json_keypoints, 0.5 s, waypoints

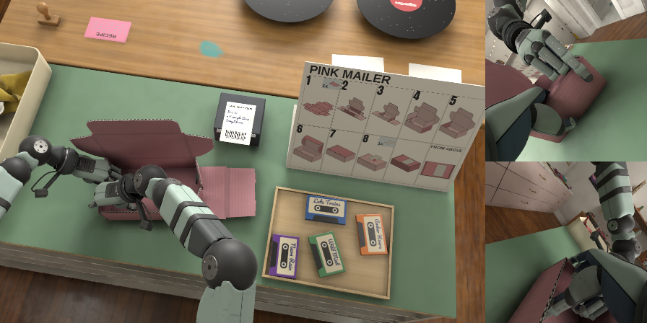R 539 49 53, 2 15 -99, 2 99 15, 61, tips 13 -11 103, 13 89 104, 5 37 62, -8 34 56. L 606 72 18, -3 -20 -98, 9 98 -20, 5, tips 12 -32 104, 18 -50 105, 3 -49 104, -11 -49 101. Base. Camera 224 -263 1100, 38 0 -92, 1 -100 1
{"right": {"points": [536.5, 31.3, 171.3, 538.1, 9.3, 46.7, 539.3, 89.1, 58.7], "thumb": [12.7, -10.7, 103.2], "index": [13.1, 88.6, 104.0], "middle": [5.3, 36.6, 61.6], "ring": [-8.3, 33.7, 55.6]}, "left": {"points": [609.5, 96.4, 135.3, 607.2, 84.3, 15.3, 605.1, 60.0, 20.4], "thumb": [12.3, -32.2, 103.7], "index": [18.0, -50.4, 105.0], "middle": [2.9, -49.2, 104.0], "ring": [-10.6, -49.3, 101.5]}, "base": [0.0, 0.0, 0.000]}

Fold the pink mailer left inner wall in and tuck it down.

{"right": {"points": [537.5, 30.7, 152.9, 536.6, 6.0, 28.8, 538.1, 85.7, 38.9], "thumb": [12.7, -10.4, 103.7], "index": [13.1, 88.8, 104.0], "middle": [5.0, 36.7, 62.5], "ring": [-7.9, 33.8, 55.1]}, "left": {"points": [610.0, 95.7, 132.9, 607.0, 81.0, 13.4, 605.2, 61.5, 17.6], "thumb": [13.2, -42.3, 100.1], "index": [17.5, -46.2, 104.3], "middle": [3.3, -44.5, 101.8], "ring": [-10.6, -49.7, 101.3]}, "base": [0.0, 0.1, 0.000]}
